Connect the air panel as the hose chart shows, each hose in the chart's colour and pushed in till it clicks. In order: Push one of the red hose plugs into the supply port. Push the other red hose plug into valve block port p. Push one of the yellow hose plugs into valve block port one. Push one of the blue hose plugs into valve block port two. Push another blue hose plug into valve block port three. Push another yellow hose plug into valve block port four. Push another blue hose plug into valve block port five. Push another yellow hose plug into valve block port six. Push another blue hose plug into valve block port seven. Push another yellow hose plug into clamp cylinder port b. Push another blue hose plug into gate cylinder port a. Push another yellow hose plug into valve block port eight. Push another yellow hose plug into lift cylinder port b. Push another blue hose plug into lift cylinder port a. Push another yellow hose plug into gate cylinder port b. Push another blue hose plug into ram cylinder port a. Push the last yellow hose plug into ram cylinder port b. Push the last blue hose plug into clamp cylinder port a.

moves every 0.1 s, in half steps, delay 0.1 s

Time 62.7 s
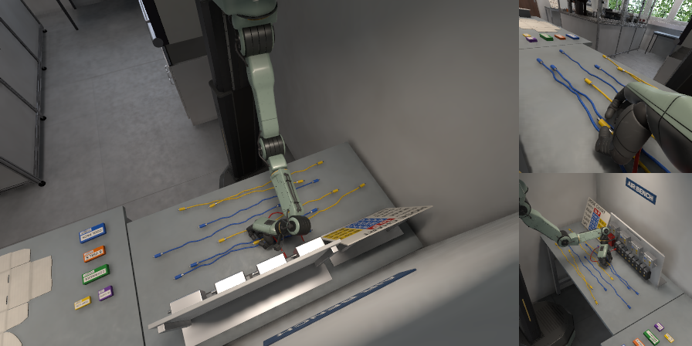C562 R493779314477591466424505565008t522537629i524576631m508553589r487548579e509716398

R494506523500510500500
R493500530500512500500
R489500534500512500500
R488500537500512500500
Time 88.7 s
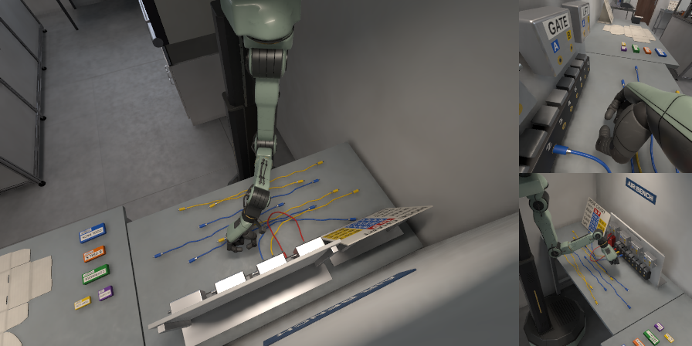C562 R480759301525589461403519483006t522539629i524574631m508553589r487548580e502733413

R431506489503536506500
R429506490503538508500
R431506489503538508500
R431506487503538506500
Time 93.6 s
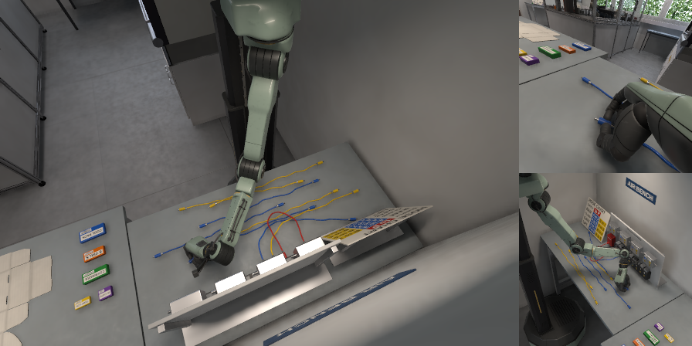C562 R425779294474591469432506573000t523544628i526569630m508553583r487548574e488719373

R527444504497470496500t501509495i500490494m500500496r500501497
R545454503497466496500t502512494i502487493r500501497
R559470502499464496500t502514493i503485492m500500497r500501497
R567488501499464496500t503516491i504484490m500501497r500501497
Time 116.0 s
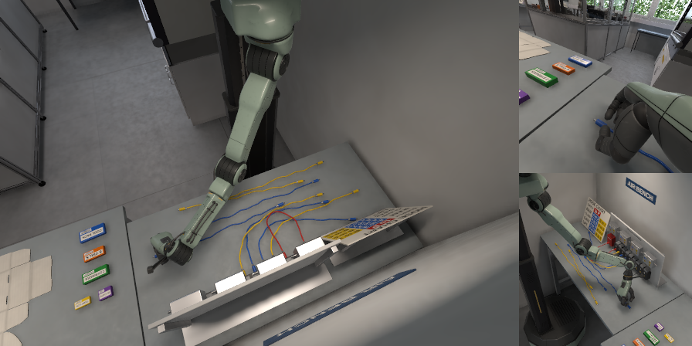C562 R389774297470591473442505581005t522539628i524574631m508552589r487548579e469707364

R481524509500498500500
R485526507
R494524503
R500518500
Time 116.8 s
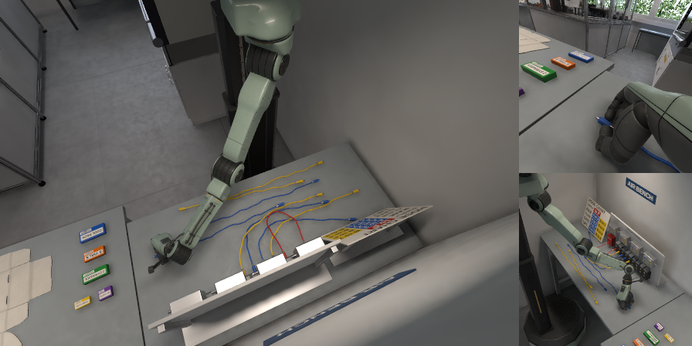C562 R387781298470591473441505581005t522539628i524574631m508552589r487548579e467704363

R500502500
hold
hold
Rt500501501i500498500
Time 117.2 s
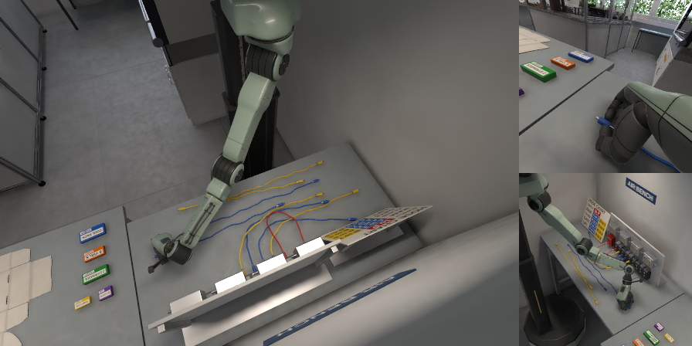C562 R386781299470591473441505581005t522539628i524574631m508552589r487548579e467704363

Rt500504501i500495500
hold
Rt500504500i501495500
Rt501503498i501496498
Rt502512493i503488493m500500497r500501497
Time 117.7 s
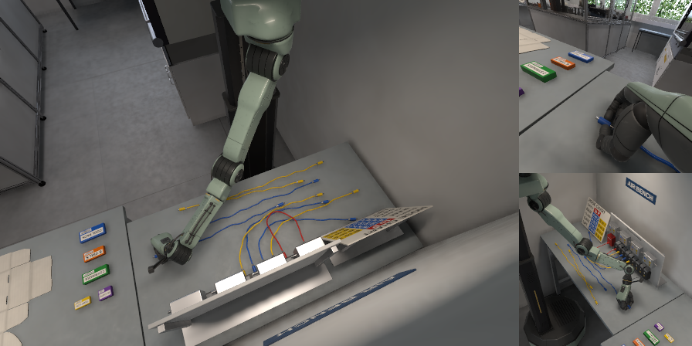C562 R387781299470591472441505581001t522541630i524570631m507552589r487548579e467704363

Rt503519488i504482488m501500496r500500496
Rt503521487i504481487
R500496500500498500500t503521489i503480488m500500496r500500497
R500480500498492498500t503517492i504483491m500500496r500500497
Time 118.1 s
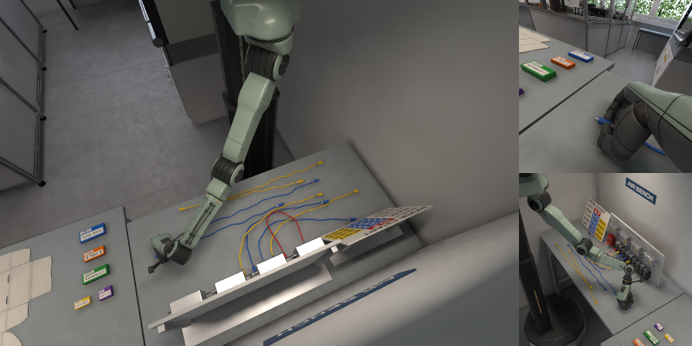C562 R387781298470591472441505581000t522544627i524569630m508553586r487548576e467704363

R500464502498484498500t503513494i503487493m500500496r500500497
R511454502500480498500t502509496i502490495m500500496r500501497
R528454499500478498500t503512494i503488493m500500496r500501497
R540456497498478498500t503515493i502485491r500501497
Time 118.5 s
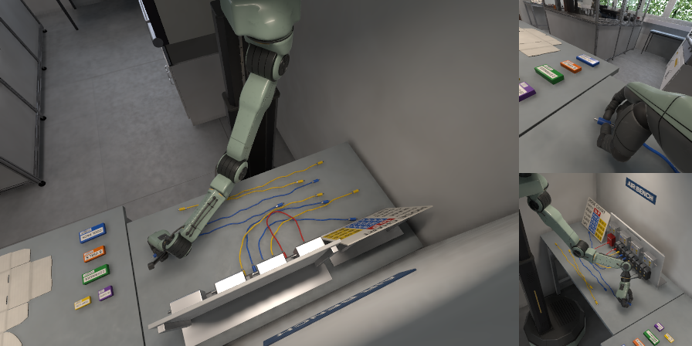C562 R388773298475592468432507573000t522544628i526568631m508553580r487549572e470711369

R552466495497474496500t503517491i502483489m500500497r500501497
R560478494497470496500t504519489i504481488m500501497r500501497
R566486497497468496500t504520488i505480487r500501498
R572490496497466496500r500502499
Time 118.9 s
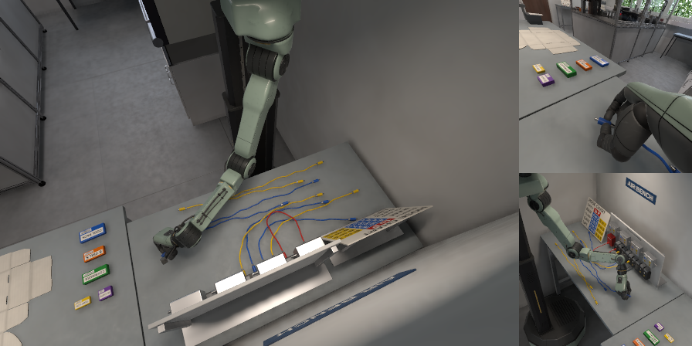C562 R401767297484591462418510557000t522544628i524568630m508553576r487550568e477719378

R578492493499464496500t504522488i505479486
R582492492499464496500
R584492492497464494500
R584494492497464494500
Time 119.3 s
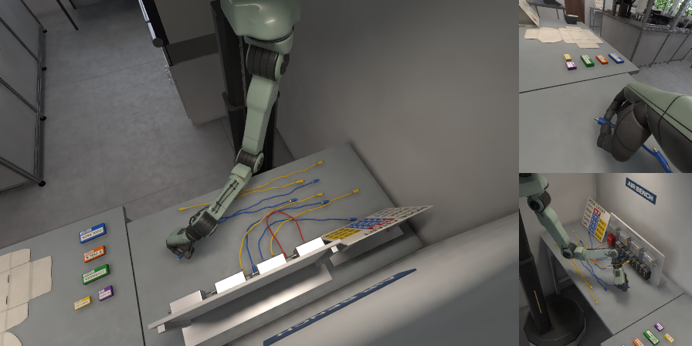C562 R419765296497591459406512533000t522544628i524568631m508554576r487552568e485726388

R584492492497464494500
R584492492497466494500
R584494492497466494500
R584494490497464494500
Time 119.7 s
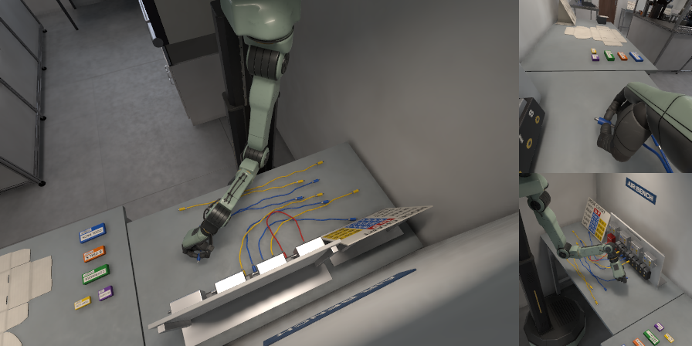C562 R438763294512590459402516507000t522544628i524568631m508554576r487552568e492729396

R577494489497464494500
R571496490497464494500
R565500487497468494500
R560504482497470496500
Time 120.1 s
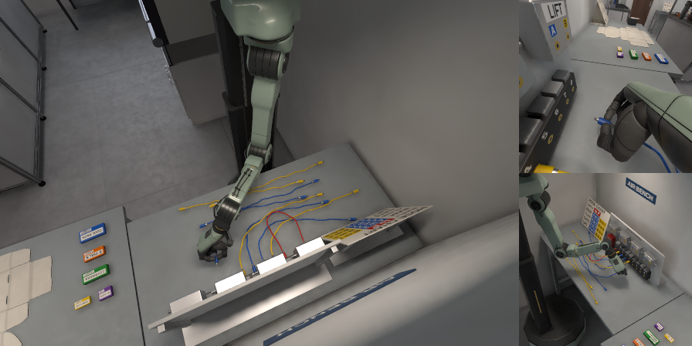C562 R456762292525589462404519480000t522544628i524568631m508554576r487552568e495731402

R550514469497472496500
R537528457499474496500
R521524466499482496500
R506510485
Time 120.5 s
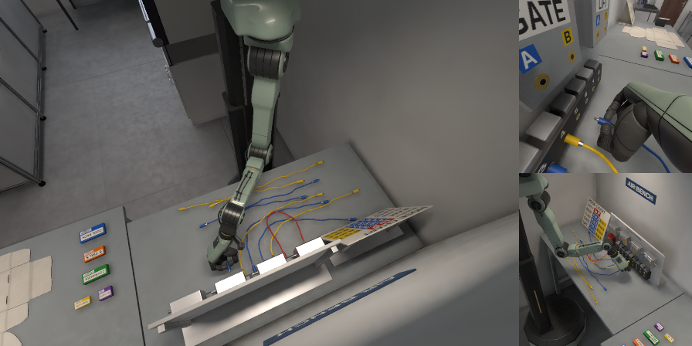C562 R466766285534588467410521461000t522544628i524568631m508554576r487552568e496731401

R500502498t504521489
Rt504517492i504482489m500501499r500500499
Rt503513494i503486492m500501498r500501498
Rt502509496i502489494r500500498
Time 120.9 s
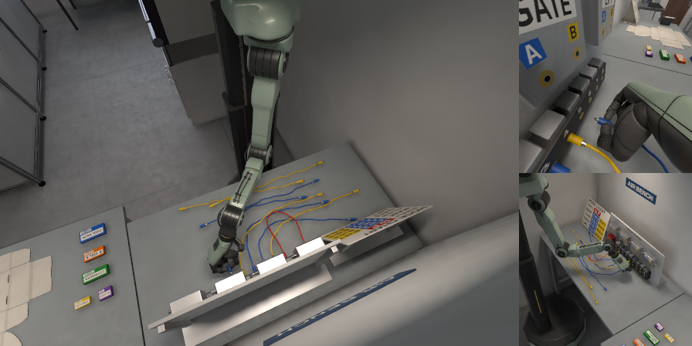C562 R467766285536588468411521460000t522544628i524568631m508554575r487552567e496731400

R501504494r499500500
R507514479m500500501r500499501
R513520467498498500500
R511516472t503510496
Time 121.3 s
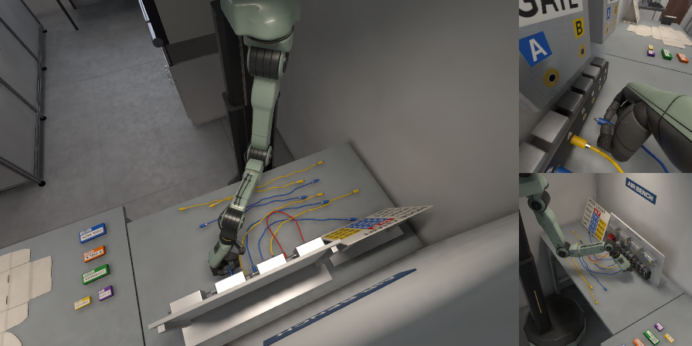C562 R468768281536588467411521459000t522544628i524568631m508555574r486552567e495730398

R509508482t503512494i503487492
R506500487t503514493i503485491
R506498489t502510496i502489494
R504498489
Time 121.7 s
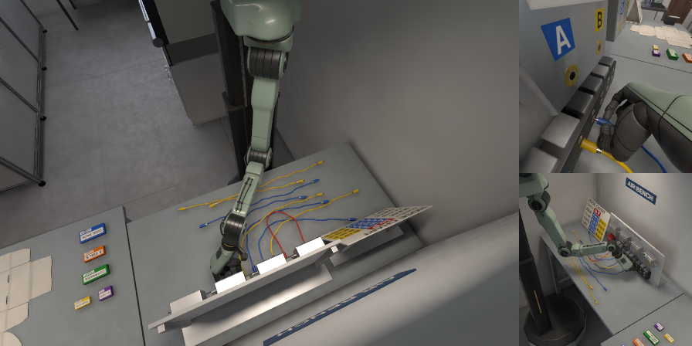C562 R469770277536587467411521459000t522544628i528568631m508555575r486552567e495729395

R506496489t503511495i499488493
R507496491t504514493i502486491
R507492491t506516492i504484490
R509488490500500500500t506518490i504482488
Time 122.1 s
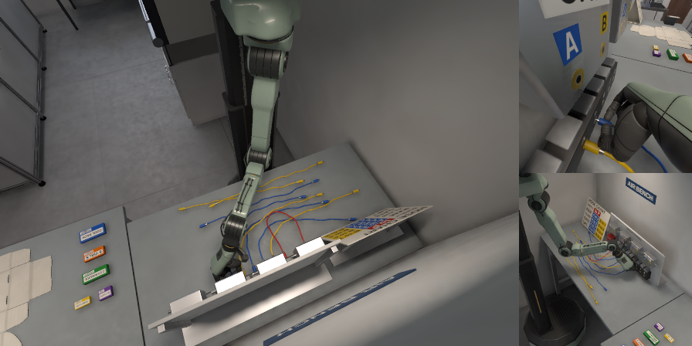C562 R470770276536587467411521459000t521544628i524568631m508555575r486552567e495729394

R509486490t506520489i505480486
Rt506522488i505479485
hold
hold
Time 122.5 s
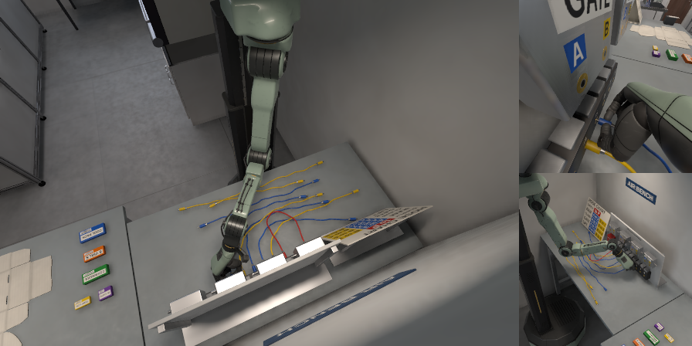C562 R470768276536588468411521460000t521544628i524569631m508555575r486552567e495729393

R510490486i505478485
R515488481
R519488479t504521487
R520490476
R517490481
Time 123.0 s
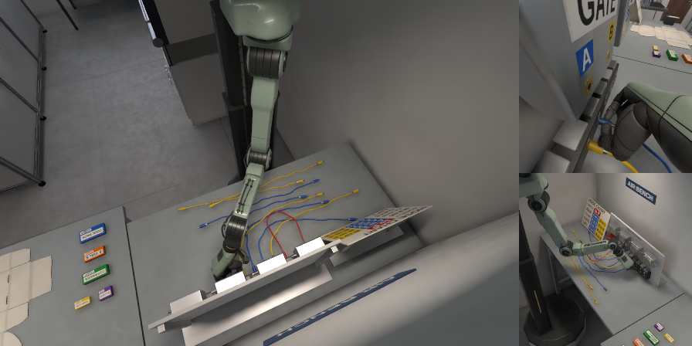C562 R471768275535588468411521460000t521545628i524569632m508555575r486552567e496728392

R513488482
R510490488
R504492497
R500494502
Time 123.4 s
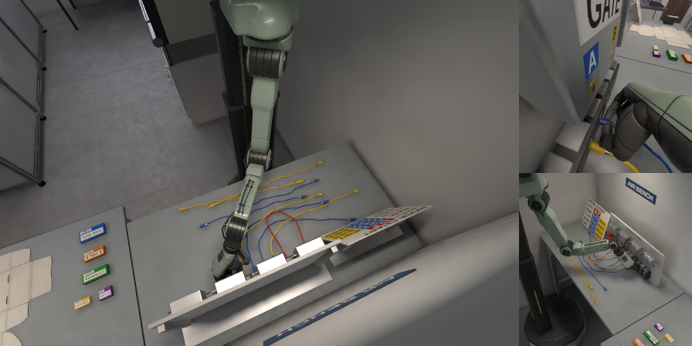C562 R471768275536588468411522460000t519546628i524570632m508555575r486552567e496728391

R499494504
R499494504
R501494504
hold
